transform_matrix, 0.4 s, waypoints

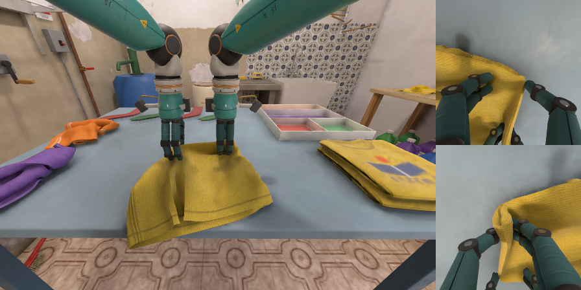R 566 -18 38, 0 0 -100, -100 1 0, 4, tips 0 -13 146, 12 7 148, -12 8 148. L 568 107 37, 0 0 -100, 100 0 0, 54, tips 0 36 146, 12 -35 147, -12 -35 147. Base. Head 0 29. Camera 199 0 247, 88 0 -48, 0 -100 0
right matrix: -0.009 -1.000 0.002 0.566 -1.000 0.009 0.002 -0.018 -0.002 -0.002 -1.000 0.038; gripper: 0.004; thumb: 0.000 -0.013 0.146; index: 0.012 0.007 0.148; middle: -0.012 0.008 0.148
left matrix: 0.003 1.000 0.001 0.568 1.000 -0.003 -0.003 0.107 -0.003 0.001 -1.000 0.037; gripper: 0.054; thumb: 0.000 0.036 0.146; index: 0.012 -0.035 0.147; middle: -0.012 -0.035 0.147
base: 0.000 0.000 0.000
head: -0.001 0.499

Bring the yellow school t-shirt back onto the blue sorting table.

right matrix: -0.012 -1.000 0.001 0.567 -1.000 0.012 0.004 -0.018 -0.005 -0.001 -1.000 0.038; gripper: 0.000; thumb: 0.000 0.003 0.139; index: 0.012 -0.008 0.141; middle: -0.012 -0.005 0.142
left matrix: 0.003 1.000 0.002 0.567 1.000 -0.003 -0.003 0.107 -0.003 0.002 -1.000 0.035; gripper: 0.055; thumb: 0.000 0.036 0.145
